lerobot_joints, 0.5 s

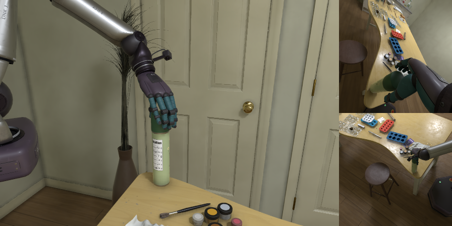R joints -30 22 -37 108 -31 48 95, 488 -117 211, 0 0 -100, 18 -98 0, 88, tips 16 -5 125, 21 98 125, 3 98 125, -12 98 121, -27 96 107. Torso joints 780. Camera 185 -771 465, 43 85 -31, 89 -45 -1
{"j1.pos": -29.7, "j2.pos": 22.1, "j3.pos": -37.3, "j4.pos": 108.2, "j5.pos": -30.7, "j6.pos": 47.9, "j7.pos": 95.2, "grip.pos": 91, "thumb_x.pos": 15.6, "thumb_y.pos": -4.8, "thumb_z.pos": 124.6, "index_x.pos": 20.8, "index_y.pos": 97.8, "index_z.pos": 125.4, "middle_x.pos": 3.5, "middle_y.pos": 98.1, "middle_z.pos": 125.5, "ring_x.pos": -12.5, "ring_y.pos": 98.5, "ring_z.pos": 121.3, "little_x.pos": -27.1, "little_y.pos": 95.8, "little_z.pos": 106.6, "t1.pos": 780.4}

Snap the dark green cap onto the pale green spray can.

{"j1.pos": -30.5, "j2.pos": 17.9, "j3.pos": -37.7, "j4.pos": 105.6, "j5.pos": -31.1, "j6.pos": 53.8, "j7.pos": 92.4, "grip.pos": 92, "thumb_x.pos": 15.5, "thumb_y.pos": -5.3, "thumb_z.pos": 124.7, "index_x.pos": 20.8, "index_y.pos": 98.0, "index_z.pos": 125.4, "middle_x.pos": 3.5, "middle_y.pos": 98.1, "middle_z.pos": 125.5, "ring_x.pos": -12.4, "ring_y.pos": 98.7, "ring_z.pos": 121.3, "little_x.pos": -27.7, "little_y.pos": 98.2, "little_z.pos": 105.5, "t1.pos": 780.5}
